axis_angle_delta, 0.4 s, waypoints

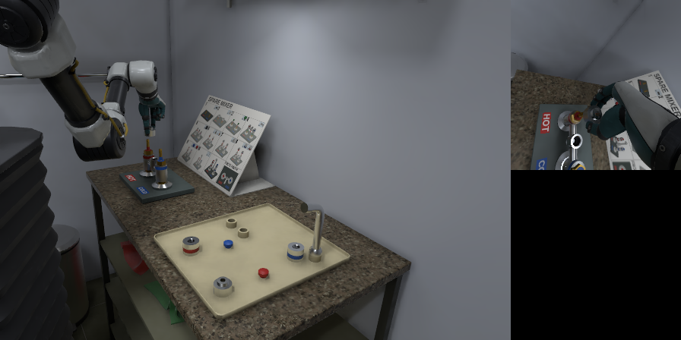R 589 -297 190, 0 0 -100, 100 -7 0, 32, tips 15 23 124, 24 69 125, 6 71 125, -10 43 56, -22 42 51. Base. Camera -639 -450 512, 92 -17 -36, -16 -99 5

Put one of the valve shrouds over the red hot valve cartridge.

position: 0.0 0.0 0.0; rotation: 0.64 0.13 0.76 0.1; gripper: 1.7; thumb: 0.1 1.2 -0.2; index: -0.1 -0.5 -0.1; middle: 0.0 -0.7 -0.2; ring: 0.0 0.0 0.0; little: 0.0 0.0 0.0
base: 0.0 0.0 1.1
